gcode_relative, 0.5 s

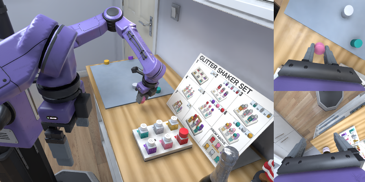R 334 -260 323, 0 0 -100, 0 100 0, 94. L 450 227 59, -24 24 -94, 71 71 1, 34. Base. Camera 490 -527 654, -7 81 -59, 100 9 1

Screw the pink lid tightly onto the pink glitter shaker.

T2 G91 G1 X42.5 Y-92.9 Z36.2 A-4.4 B-6.8 C56.7 S23.7
